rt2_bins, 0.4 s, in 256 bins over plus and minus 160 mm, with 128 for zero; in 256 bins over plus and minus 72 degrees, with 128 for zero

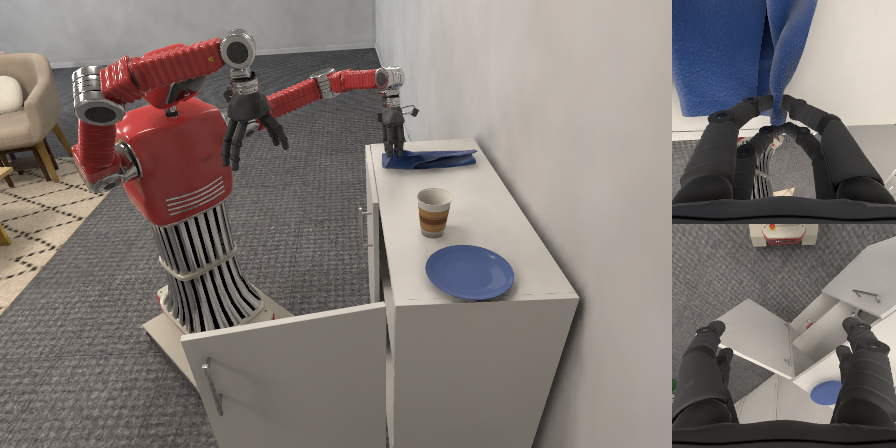R 544 -7 1069, 0 0 -100, 0 100 0, 126, tips 18 -74 147, 18 74 147, -18 74 147, -18 -74 147. L 531 533 872, 23 -17 -96, 77 -57 28, 1, tips 19 1 147, 18 -16 146, -18 -4 148, -18 6 147. Camera 1391 -543 1494, -62 57 -55, 70 71 -6

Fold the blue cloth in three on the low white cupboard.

0 128 128 128 128 128 128 0 128 128 128 128 128 128 128 128 128 128 128 128 93 148 125 114 109 115 255 128 122 120 128 137 117 128 135 115 128 120 116
